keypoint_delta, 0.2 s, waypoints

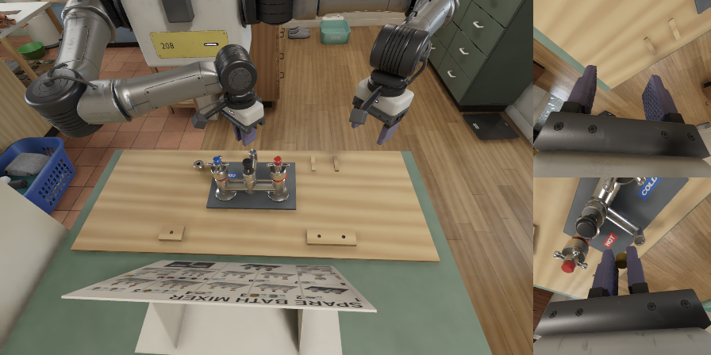R -72 442 485, 0 100 -1, -68 1 73, 15. L 215 402 451, 0 100 0, -61 0 79, 60. Base. Camera 1485, -4 78 62, 100 5 0

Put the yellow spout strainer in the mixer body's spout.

R503514526499501507500501495 L500500500 B500500500
